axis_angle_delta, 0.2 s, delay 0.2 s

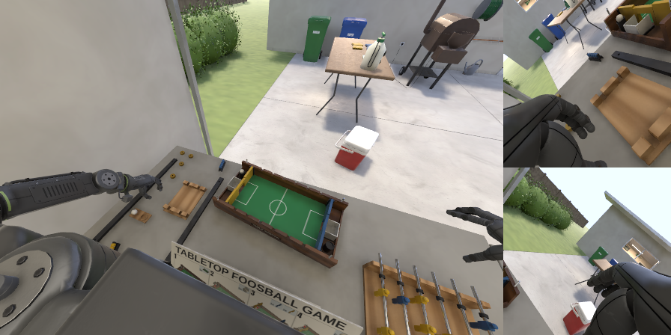R 429 -366 294, 39 14 -91, 86 31 41, 81, tips 13 -10 103, 18 89 104, 3 89 105, -11 90 102, -24 88 86. L 336 545 94, -1 0 -100, -99 12 1, 35, tips 12 -16 104, 20 -63 106, 5 -63 105, -8 -34 55, -18 -33 50. Base. Camera 125 29 683, 62 24 -75, 36 -93 0

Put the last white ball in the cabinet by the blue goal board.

right position: -0.1 0.0 0.0
left position: -7.0 7.2 -1.2; rotation: -0.11 -0.21 -0.97 3.1; gripper: 3.5; thumb: 0.0 0.0 0.0; index: 0.0 0.0 0.0; middle: 0.0 0.0 0.0; ring: 0.0 0.0 0.0; little: 0.0 0.0 0.0
base: 0.0 0.0 0.0
